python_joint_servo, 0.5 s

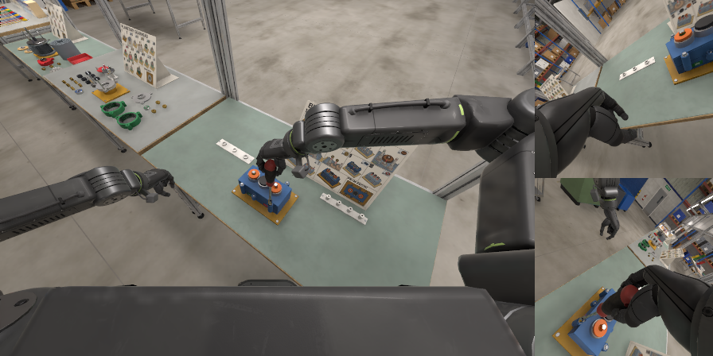R joints 97 40 -102 125 72 -47 31, 415 -9 1156, 0 1 -100, 47 88 1, 23, tips 12 22 104, 19 58 105, 5 58 105, -8 36 47, -18 35 42. L joints 44 87 -71 127 41 -42 50, 421 324 1042, 0 0 -100, -99 17 0, 10, tips 13 -24 105, 13 -56 106, 5 -37 62, -9 -34 55, -18 -33 50. Torso joints 894. Base. Head 0 56. Camera 125 1 1552, 56 0 -83, 0 -100 0
right.servo_j([1.689, 0.700, -1.774, 2.187, 1.248, -0.827, 0.541])
right.gripper.move(0.023)
right.move_thumb(0.012, 0.022, 0.104)
right.move_index(0.019, 0.058, 0.105)
right.move_middle(0.005, 0.058, 0.105)
right.move_ring(-0.008, 0.036, 0.047)
right.move_little(-0.018, 0.035, 0.042)
left.servo_j([0.760, 1.513, -1.234, 2.210, 0.723, -0.729, 0.880])
left.gripper.move(0.010)
left.move_thumb(0.013, -0.024, 0.105)
left.move_index(0.013, -0.056, 0.106)
left.move_middle(0.005, -0.037, 0.062)
left.move_ring(-0.009, -0.034, 0.055)
left.move_little(-0.018, -0.033, 0.050)
torso.move(0.894)
base.move(0.000, 0.000, 0.000)
head.move(0.000, 0.976)

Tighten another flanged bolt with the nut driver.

right.servo_j([1.694, 0.683, -1.780, 2.222, 1.119, -0.898, 0.784])
right.gripper.move(0.009)
right.move_thumb(0.014, 0.043, 0.097)
right.move_index(0.018, 0.046, 0.102)
right.move_middle(0.005, 0.048, 0.102)
left.servo_j([0.762, 1.515, -1.233, 2.212, 0.727, -0.731, 0.878])
left.move_thumb(0.013, -0.023, 0.105)
left.move_index(0.013, -0.055, 0.106)
left.move_middle(0.005, -0.036, 0.062)
torso.move(0.893)
head.move(-0.002, 0.976)
